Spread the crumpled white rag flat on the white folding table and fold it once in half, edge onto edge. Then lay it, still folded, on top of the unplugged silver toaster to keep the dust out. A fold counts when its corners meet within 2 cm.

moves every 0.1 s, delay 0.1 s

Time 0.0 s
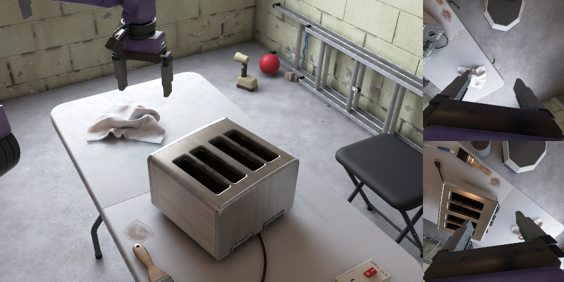C536 R463627475500600500404500526094e390556436 L375604528500600500404500527094e309567479

hold
R500502500 L500502500
R500507500e500508500 L500508500e500508500
R500516500e500516500 L500516500e500516500
R500524500e500524500 L499524500e500523500
R500531500e500526501 L500530500e499525499
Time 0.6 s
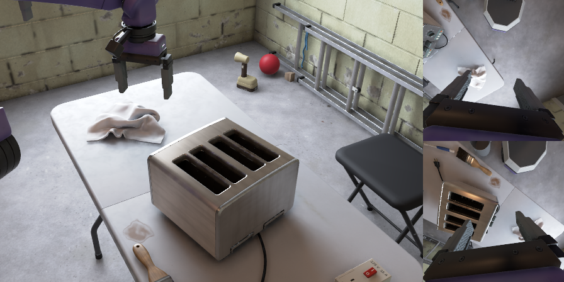C536 R463630475500600500404500526094e390558436 L375606527500600500404500527094e309569479

R500531500e500526501 L500531500e499525499
R500529500e500526500 L500529500e499525500
R500525500e500525500 L500525500e500525500
R499524500e500525499 L499524500e500525500
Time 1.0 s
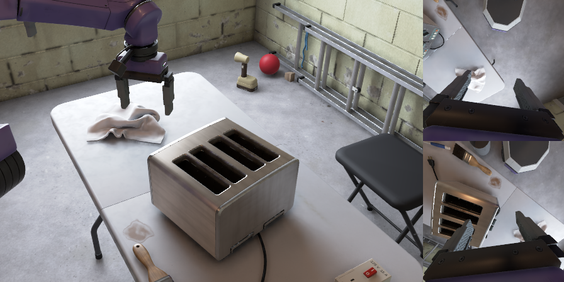C536 R463640475500600499404500526094e390567436 L375617528500600500404500527094e309578478

R499525500e500525500 L499525500e500525500
R500525500e500525500 L500525500e500525500
R500524500e500525500 L500524500e500525500
R500523500e500525500 L500524500e500525500
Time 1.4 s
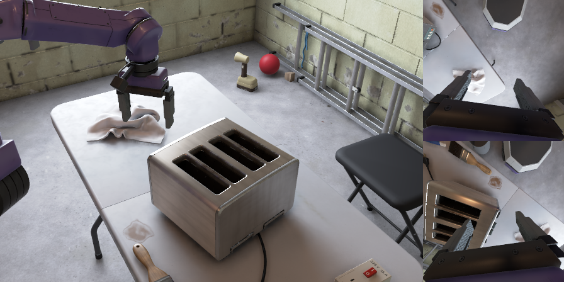C536 R462649475500600500404500526094e390576436 L375626528500600500404500527094e309586478

R500521500e499525499 L500521500e501526500
R500515500e499522499 L500515500e501523501
L500507500
hold
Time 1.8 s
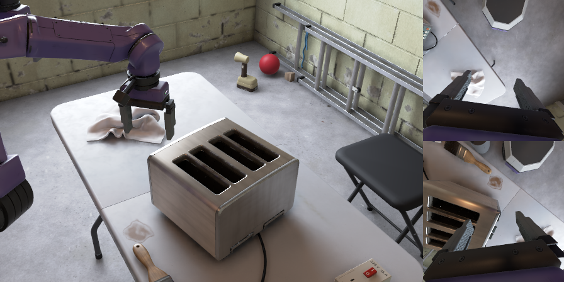C536 R463657475500600500404500526094e390584436 L375633528500600500404500527094e309595478

hold
hold
hold
R499504507499496499497 L502506504501502499497e497501504
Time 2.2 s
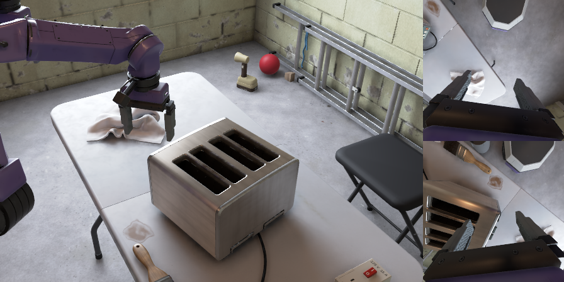C536 R463657475500600500404500526094e390585436 L375633528500600500404500527094e309596479

R498508514498492498491 L505512507502505498491e495503509
R497512523496487497500 L508519512503509497500
R497515529496484497493 L511524516503511496493
R497517534495481496500 L513527518504513495500
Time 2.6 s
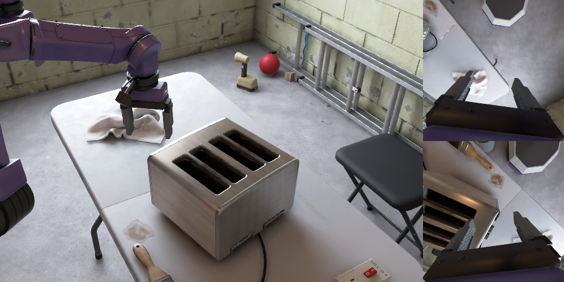C536 R462660480502600497401503516078e390586438 L377638530502600502406501533078e308597481

R497518536495479496494 L515529519504513494494
R497518539495478495500 L515530519505514494500
R497519539495478495493 L515531520505514494493
R497519539495478495500 L515531520505514494500
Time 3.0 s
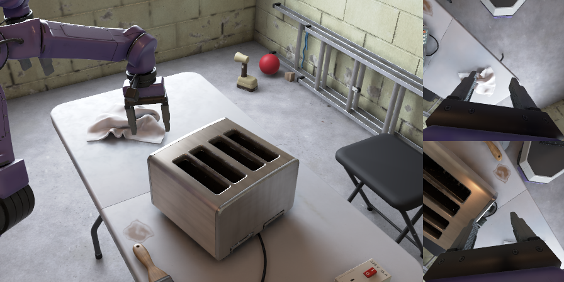C536 R461666493509599492401508491065e393589445 L382648537509599506413505548065e309600485

R497519539494478496493 L515531520505514494493
R496519539494479496500e503516527 L515530519505514494500
R496519539495479495494e505516525 L515531519506514494494
R496519539495478495500e505516523 L515530519506514494500
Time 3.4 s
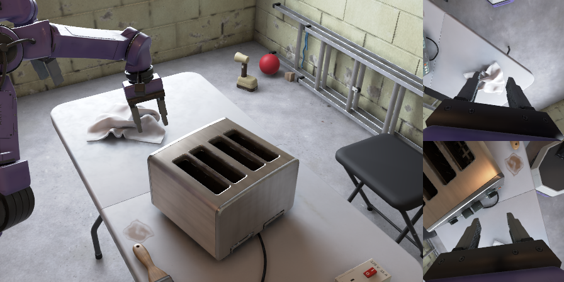C536 R460672506516598487407511465052e395594454 L388659543517598509423508563052e309604489

R497518540495478495493e510515520 L515531519505514494493
R498518540495478495500 L515530519505514494500
R498519540495478495495 L515531519505514495495
R497519540495478495500 L514532518505514495500
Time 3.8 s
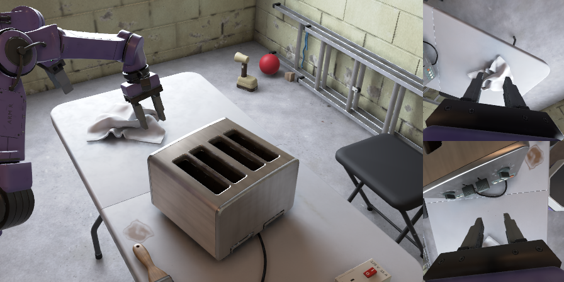C536 R459679520525596487420513441040e398599462 L393669550526596511435509575040e310609495

R496519539495478495500 L514532517505514494500
R497519539495478495500 L513533516505514494500
R497521539495478496500 L513533516505514494500
R497522539495478496500 L512533515505514494500
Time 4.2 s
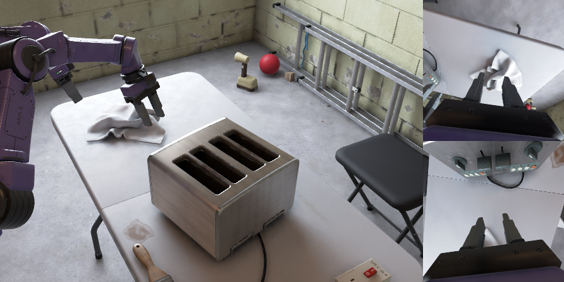C536 R458686534534593488439512421040e400607470 L398681556534594511449508586040e311617500

R497524538495479495500 L512534514505514494500
R497525537495478495500 L511534513505514494500
R497526536495478495500 L510535512505514494500
R498528534495478495500 L509535511505513494500
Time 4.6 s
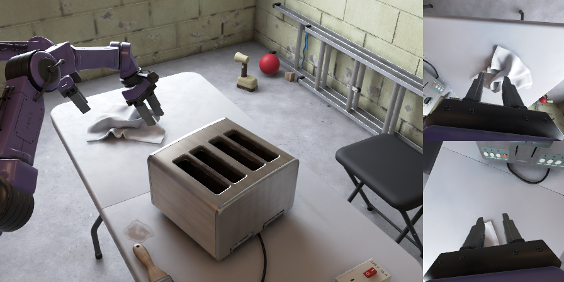C536 R457694547541591491462508408040e402618477 L402693561542590509465506594040e312626505

R498530532495478495500 L509535509505513494500
R498531528495480496500 L507533507505513495500
R498529523496481496500 L505531506504512495500
R499526517497485497500 L504525504504510496500
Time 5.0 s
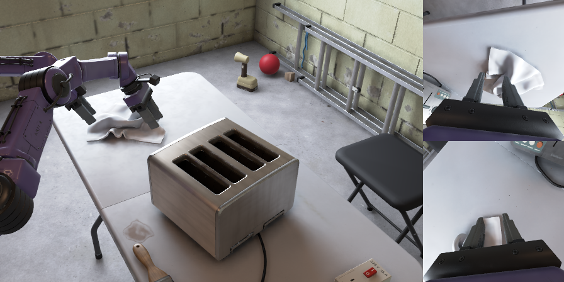C536 R457704558547588496487503401040e404630483 L405705564549587507481503598040e313637509

R500520512498488497500 L503520502503507497500
R500513507499493498500 L502511501502504498500
R500505503499496499500
L500501500
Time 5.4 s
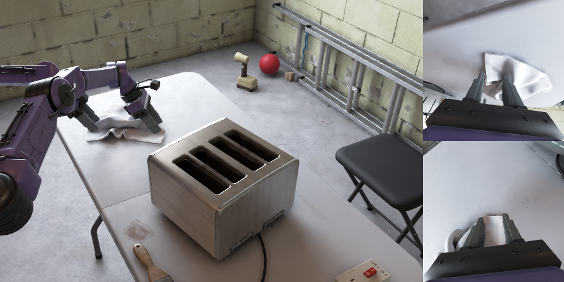C536 R457711562550587500500500400040e405638485 L406711565552585505490500599040e313643511

hold
hold
R500508499501502500500 L500507500500498501500
R500515498501504500500 L499515500500496502500
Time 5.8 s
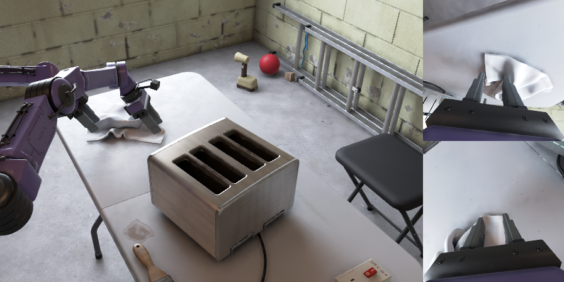C536 R456711562550587500501500400040e405638485 L406711565553585505490500599040e313644511

R500522497500505500500 L499522499500495503500
R500522497500504500500 L499523499500496503500
R500518498 L500518499500497502500
R499512499 L500512499
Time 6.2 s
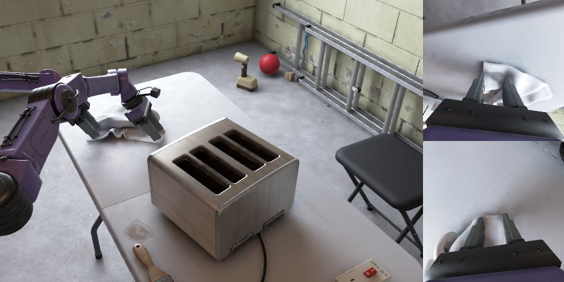C536 R457718561550587498496500400040e406643486 L405718564550587508485500599040e315646510

hold
L499503499
R500503500
R500503500499500500490 L500503500499500500490
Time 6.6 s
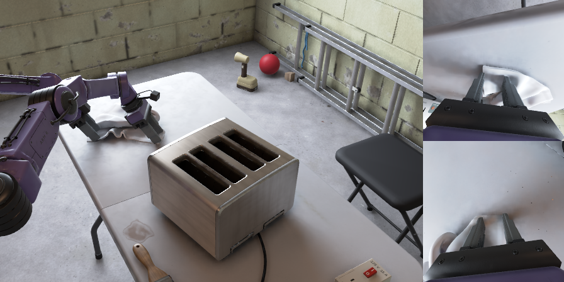C536 R456720561550587498496501400040e406644486 L405720564549586509483500599040e316647510

R500503500499500500490 L500503500499501500490
R500503500500500500490 L500503500499501500490
L500503500500501501490
L500503500500500501490
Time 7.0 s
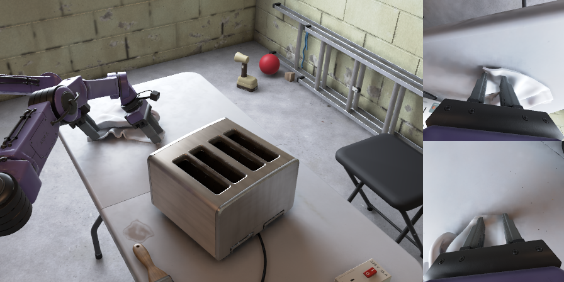C536 R456720561550586498496500400040e406645486 L405720564550586508484500599030e315647510

L500503500500500501490
R501503500499500501490 L500503500500500500490
R500503500499500501490 L500503500500500500494
R500503500499500501490 L500503500499500500495
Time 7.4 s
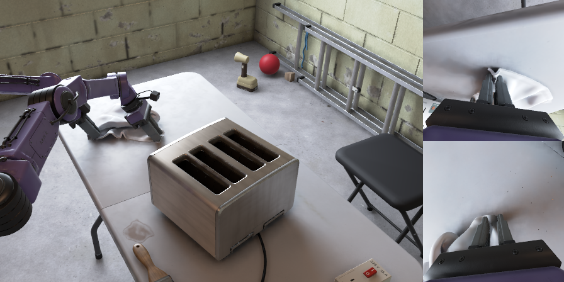C536 R456720561550587498496500400021e405644486 L405720564550586508484500599006e316647510

R500503500500500500490
R501503500500500500493
R501503500500500500495
hold
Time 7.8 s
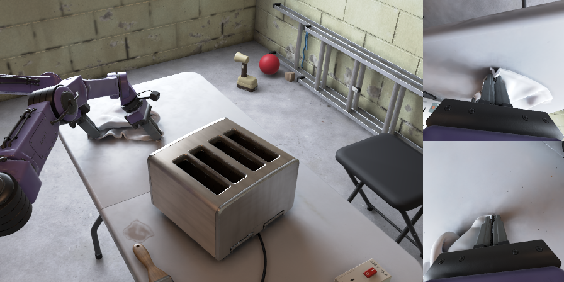C536 R456720561550586498496501400005e406644486 L405720564550586508484500599006e315647510

hold
hold
hold
R501503500499500500490
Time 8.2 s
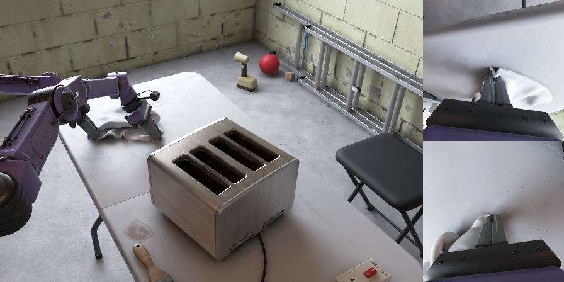C536 R456720561550587498496501400005e406644486 L405720564550586508484500599006e315647510

hold
hold
hold
hold
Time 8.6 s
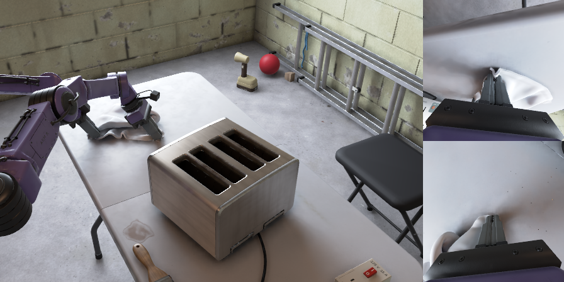C536 R456720561550586498496500400004e406645486 L405720564550586508484500599006e315647510

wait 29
R500502500
R500497502501498499500 L500498500500499501500
R500490504502495498500 L499492500500498501500
R499480507503491496500 L499484501500496500500
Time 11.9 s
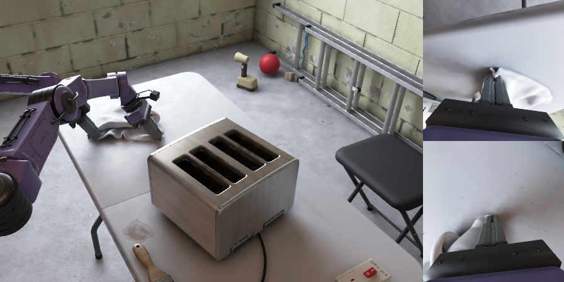C536 R456719561551586499497501400004e405644486 L405719564549587508483500599006e315647510

R498471509503488495500 L498476501500495500490e493482500
R497463512504484493500 L497468501500494500500
R496459516505482493500 L496463501500493500500
R494458520505481492500e492468489 L495461502500492500500
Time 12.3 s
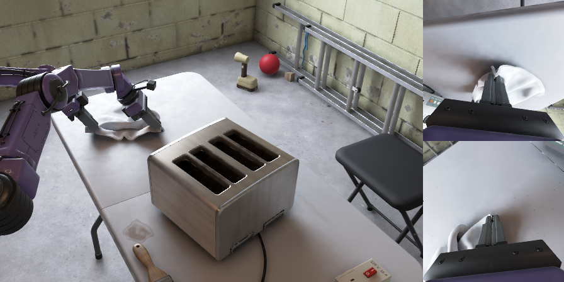C536 R456710565555583510512504401004e401635485 L405711565549587511477500597004e314641510

R492458522505480492500e496471489 L494461501500491500500
R491459524506480492500 L494461501500491500500
R491460525506480492500 L494462502500491500500
R491460526506480492500 L493462503500492500500
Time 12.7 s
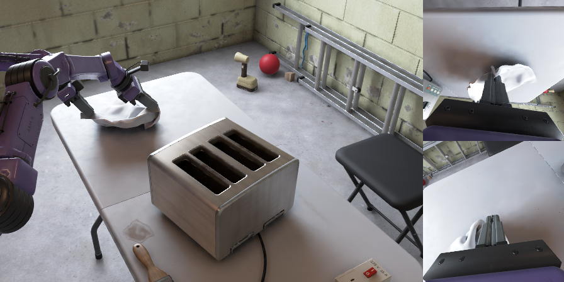C536 R453695572558576529536508407004e399625481 L403697565547587517467500594004e311630508

R490460527506480491500 L492462503499492500500
R489461528506480491500 L492462502499492500500
R488462528506480492500 L492462502499491500500
R488462529506480492500 L492462502500491500500
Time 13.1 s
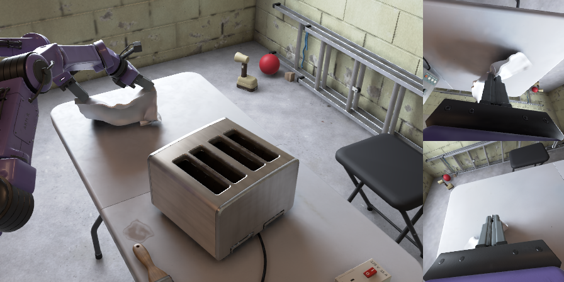C536 R450681582557567547557509419004e397620479 L400684566545587521458500591004e310622505

R488463529506480492500 L492461502500491500500
R487463530506480492500 L491462502500492500500
R486463530506480492500 L491462503500492500500
R485464531506480492500 L491462503500492500500
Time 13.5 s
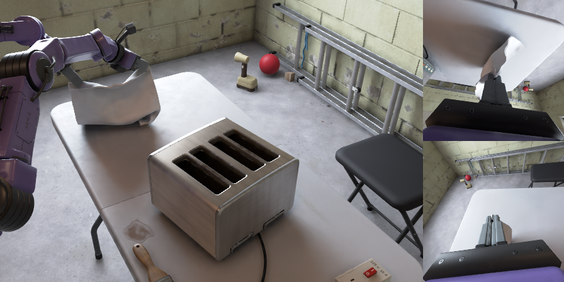C536 R445668592549559564575508435004e399617477 L397671567543587525448501586004e308615501

R485465530506480492500 L491462503500491501500
R486468528505481492500 L491465502500492501500
R488470525505483493500 L492468502500493500500
R490476521504486494500 L493474501500494500500
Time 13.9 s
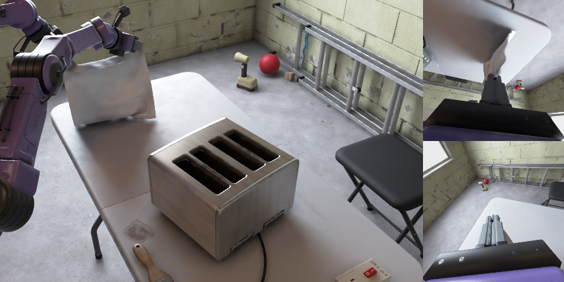C536 R441656602538550577589503454004e404618477 L394658568540587530440500580004e308611498

R492481516504489496500 L495480501500495500500
R496489510 L497488501
R499494504 L498495500
hold
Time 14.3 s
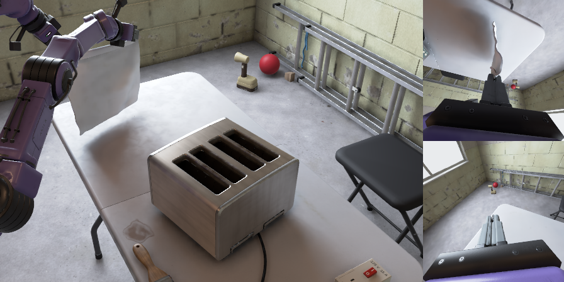C536 R438650607531546583594500465004e409621478 L393651569539587532436500577004e308609496

hold
R501501500500500499500
hold
hold
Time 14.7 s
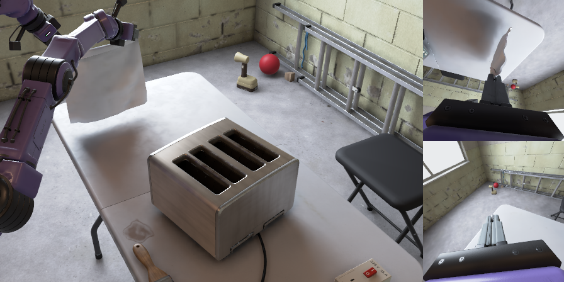C536 R438650607531545584594500465004e409621478 L392651569539586532436500577004e308609496

R501501500500500500500
hold
hold
R501500500
